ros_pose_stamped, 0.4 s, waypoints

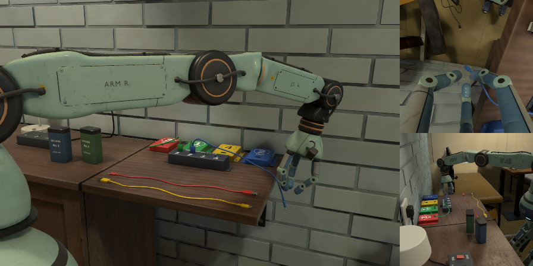R 450 -455 793, -10 22 -97, 41 90 16, 19, tips 0 -18 147, 15 8 146, -15 9 146. Base. Camera -418 -411 1159, 94 22 -26, 23 -97 1
pose: {position: {x: 0.4497, y: -0.4553, z: 0.7932}, orientation: {x: -0.204, y: -0.972, z: -0.096, w: 0.069}}
gripper: {position: 0.0187}
thumb: {thumb_x: 0.0000, thumb_y: -0.0178, thumb_z: 0.1465}
index: {index_x: 0.0147, index_y: 0.0084, index_z: 0.1464}
middle: {middle_x: -0.0150, middle_y: 0.0088, middle_z: 0.1463}
base: {forward: 0.0000, left: 0.0000, turn_left: 0.000}

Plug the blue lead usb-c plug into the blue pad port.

pose: {position: {x: 0.4513, y: -0.4442, z: 0.7481}, orientation: {x: -0.197, y: -0.974, z: -0.090, w: 0.058}}
gripper: {position: 0.0195}
thumb: {thumb_x: 0.0000, thumb_y: -0.0174, thumb_z: 0.1465}
index: {index_x: 0.0146, index_y: 0.0083, index_z: 0.1461}
middle: {middle_x: -0.0148, middle_y: 0.0086, middle_z: 0.1462}
